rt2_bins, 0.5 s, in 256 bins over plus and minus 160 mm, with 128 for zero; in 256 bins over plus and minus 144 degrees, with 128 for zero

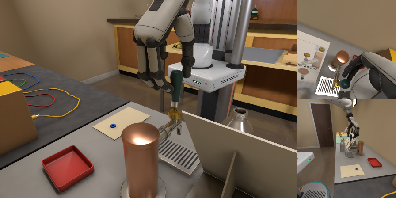R 583 347 262, -32 4 -95, 94 -10 -32, 43, tips 21 34 177, 33 98 178, 9 99 178, -14 57 94, -30 56 85. Base. Camera 888 642 415, -54 -71 -45, -79 61 -2

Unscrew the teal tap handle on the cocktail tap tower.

0 127 127 128 128 128 76 174 128 128 128 128 128 128 128 128 128 128 128 128 128 128 128 128 128 128
